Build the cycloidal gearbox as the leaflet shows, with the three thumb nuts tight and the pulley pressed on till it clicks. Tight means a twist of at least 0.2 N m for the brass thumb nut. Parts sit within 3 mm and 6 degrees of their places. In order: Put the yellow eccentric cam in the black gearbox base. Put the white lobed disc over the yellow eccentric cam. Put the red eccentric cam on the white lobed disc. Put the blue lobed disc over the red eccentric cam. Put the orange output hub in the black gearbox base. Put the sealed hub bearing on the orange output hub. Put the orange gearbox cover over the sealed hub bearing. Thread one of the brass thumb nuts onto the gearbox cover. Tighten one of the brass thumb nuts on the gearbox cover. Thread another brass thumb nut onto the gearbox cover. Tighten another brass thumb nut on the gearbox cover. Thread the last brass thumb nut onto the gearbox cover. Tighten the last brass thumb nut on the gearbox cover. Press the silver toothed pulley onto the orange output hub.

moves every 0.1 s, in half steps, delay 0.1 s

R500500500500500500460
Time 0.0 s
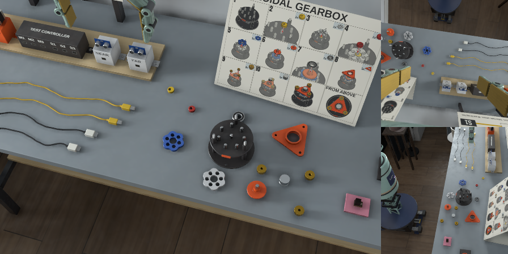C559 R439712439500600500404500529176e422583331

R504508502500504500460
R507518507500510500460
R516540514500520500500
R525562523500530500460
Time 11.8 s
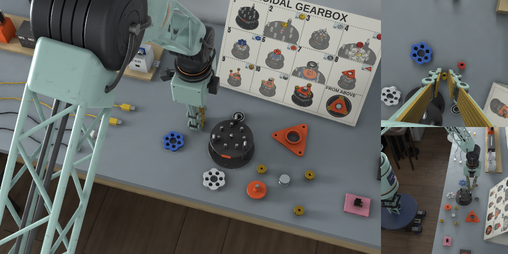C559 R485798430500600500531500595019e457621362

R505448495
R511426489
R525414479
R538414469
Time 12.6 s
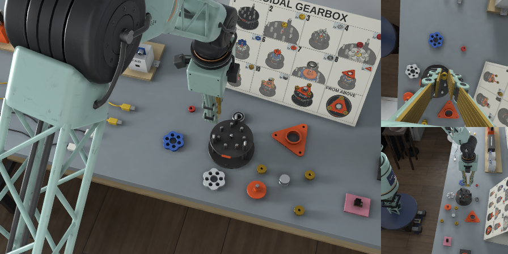C559 R498771419500600502530498595019e459604345

R548514460
R532536474
R514542488
R505532495
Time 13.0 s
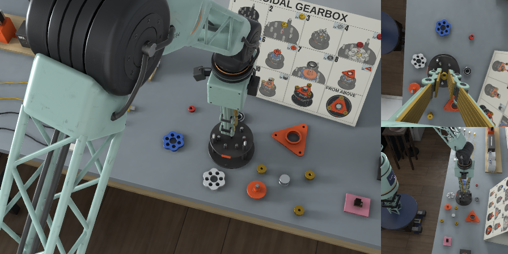C559 R507774411499600501531500595019e466603341

R500516498
hold
hold
hold
R500506500
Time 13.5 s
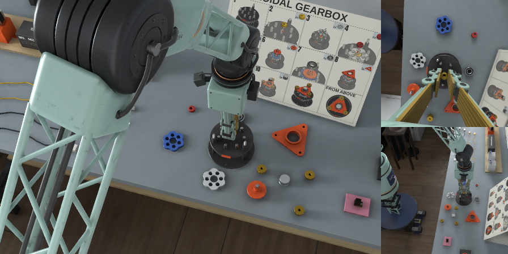C559 R507778411500600500530500595019e467605342

R500510500
R502514502
R500512500500498500500
R500508500
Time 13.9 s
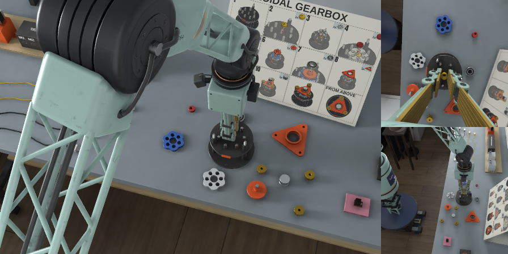C559 R507779411500600500530500595019e468606343

hold
hold
hold
R500506500
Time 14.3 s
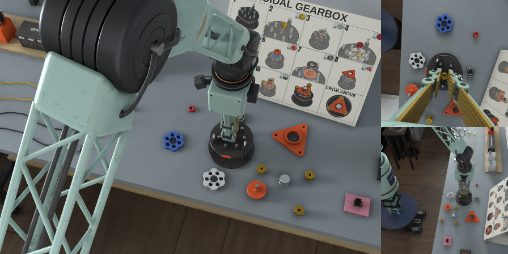C559 R507780411500600500530500595019e468607344

R500512500
R500516500
R500514500
hold
